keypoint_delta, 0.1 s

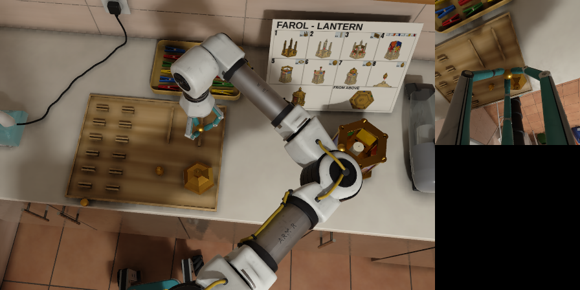R -53 979 430, 0 100 0, 55 0 -84, 18, tips 0 -15 199, 14 8 199, -13 7 199. Base. Camera 2041, 0 93 36, 100 0 0

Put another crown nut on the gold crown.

R558481502507501485499501516t500505498i491495497m510496496 B500500500
